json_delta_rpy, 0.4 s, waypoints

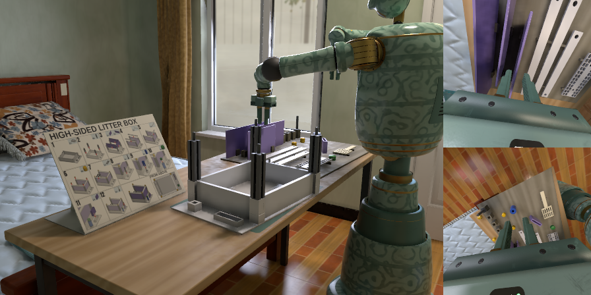R 481 -234 1133, 0 0 -100, -100 0 0, 24. L 542 216 946, 0 0 -100, -98 -19 0, 24. Base. Camera -746 1544 1265, 75 -62 -23, -64 -77 0

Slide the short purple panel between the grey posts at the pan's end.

{"right": {"position": {"x": -0.2, "y": 0.0, "z": 0.0}}, "left": {"position": {"x": 3.1, "y": -1.3, "z": -59.1}, "grip": 0.15}, "base": {"forward": 0.2, "left": -0.2, "turn_left": 0.0}}
